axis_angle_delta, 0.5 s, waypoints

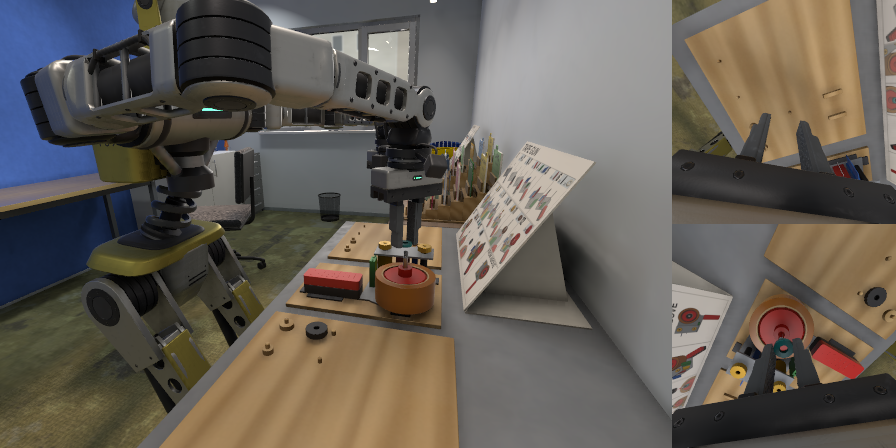R 486 -34 127, 0 0 -100, -70 -71 0, 22. L 404 291 121, 0 1 -100, 84 -53 0, 33. Base. Camera 542 -583 323, -29 91 -30, 95 30 -2

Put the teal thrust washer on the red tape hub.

right position: 0.2 0.1 -0.8; rotation: 0.31 -0.90 -0.30 0.2; gripper: 0.0
left position: 0.0 -0.1 0.0; rotation: -0.48 -0.83 0.26 0.2
base: 0.0 0.0 0.0
